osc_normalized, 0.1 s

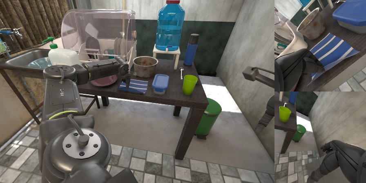R 499 70 254, 0 0 -100, 100 0 0, 81, tips 13 -10 103, 18 89 104, 3 90 105, -11 90 102, -24 88 86. L 425 670 38, -7 -7 -99, -70 -71 10, 0, tips 12 -35 106, 14 -44 106, 5 -38 53, -9 -36 47, -18 -35 43. Camera 101 75 504, 45 67 -60, 83 -56 0

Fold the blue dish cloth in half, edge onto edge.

[0.000, 0.000, 0.000, 0.000, 0.000, 0.000, -1.00, 0.000, 0.000, 0.000, 0.000, 0.000, 0.000, 0.000, 0.000, 0.000, 0.000, 0.000, 0.000, 0.000, 0.000, 0.000, 0.022, 0.022, 0.009, -0.081, 0.083, 0.004, 1.00, 0.000, 0.000, 0.000, 0.000, 0.000, 0.000, 0.000, 0.000, 0.000, 0.000, 0.000, 0.000, 0.000, 0.000, 0.000]
